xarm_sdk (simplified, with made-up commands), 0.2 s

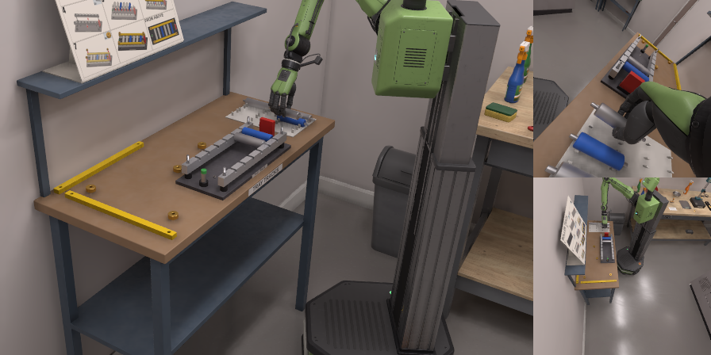R 368 -269 66, -5 -9 -99, 49 87 -10, 22, tips 16 28 124, 21 65 126, 4 65 125, -12 64 122. Base. Camera 430 1803 964, -1 -87 -49, -100 -2 5
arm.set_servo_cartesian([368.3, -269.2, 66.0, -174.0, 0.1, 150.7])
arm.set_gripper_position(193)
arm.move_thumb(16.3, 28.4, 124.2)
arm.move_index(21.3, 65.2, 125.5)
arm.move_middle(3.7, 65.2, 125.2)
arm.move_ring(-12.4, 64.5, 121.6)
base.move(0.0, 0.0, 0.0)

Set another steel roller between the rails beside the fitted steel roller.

arm.set_servo_cartesian([386.4, -286.2, 71.8, -176.5, 0.4, 148.7])
arm.set_gripper_position(62)
arm.move_thumb(18.2, 56.0, 113.7)
arm.move_index(20.5, 48.0, 119.5)
arm.move_middle(4.3, 56.6, 122.1)
arm.move_ring(-11.8, 61.1, 120.6)
